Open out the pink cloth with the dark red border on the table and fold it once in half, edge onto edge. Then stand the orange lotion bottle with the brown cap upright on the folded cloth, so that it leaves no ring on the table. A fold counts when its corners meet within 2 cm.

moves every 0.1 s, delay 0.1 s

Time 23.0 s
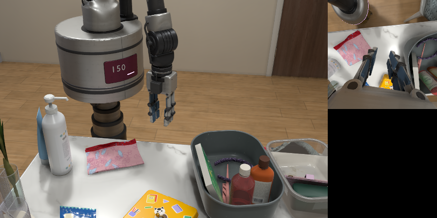C530 R498652501499600500592501460038e478514530

R541478467500469499500
R542480466499469500503
R543483466498469499500
R543485464497471499500
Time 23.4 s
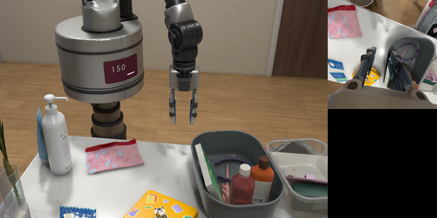C530 R514643488500600500600500502044e482516531

R544489464493476497500
R545492463488480494500
R545495464486483492500
R545497463485484492500
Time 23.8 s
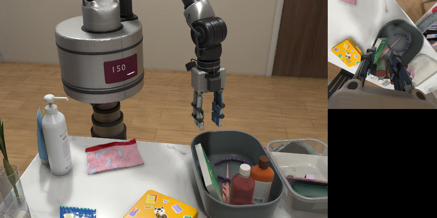C530 R532639473506599490594498535044e487523530

R546500462485484492500
R545502463485484493500
R542502466487485493500
R537502470488487494500
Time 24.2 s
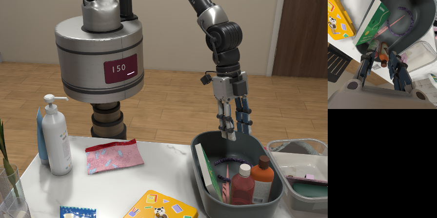C530 R550638459519595474584498555044e492532528

R528501477491490495500
R518501485494494496500
R509500492497497497500
hold
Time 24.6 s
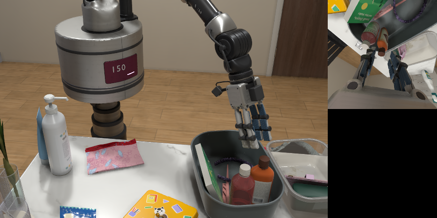C530 R560639451528590468576500565044e495542526

hold
hold
hold
R501505497
R503511495
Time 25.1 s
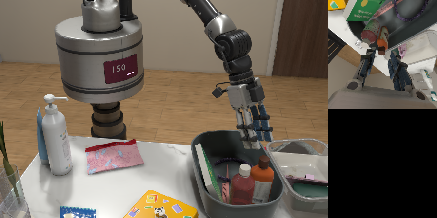C530 R560639450529590467575500566044e494542526

R505517492
R506519491
R506519491
R506518493
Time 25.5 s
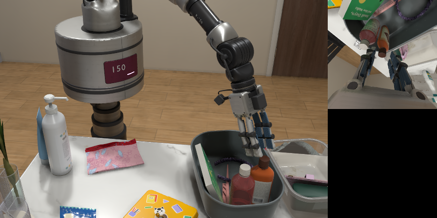C530 R562644447529590467576500565044e495551525

R505515494
R504512496
R502507497
hold
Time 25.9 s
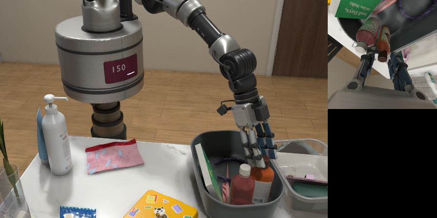C530 R564651445529590468576500565044e496561524

hold
R500499500499500500471
hold
hold
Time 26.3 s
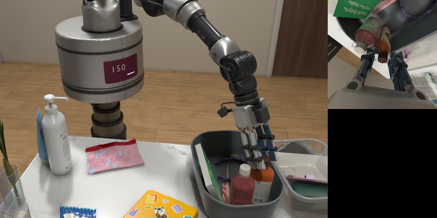C530 R564651445529590467576500565044e496562524

hold
hold
hold
hold
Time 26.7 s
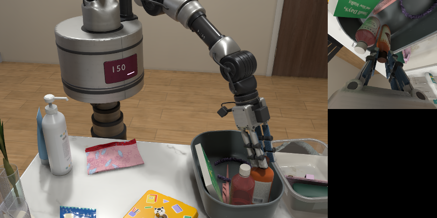C530 R564651445529590467576500566026e496562524

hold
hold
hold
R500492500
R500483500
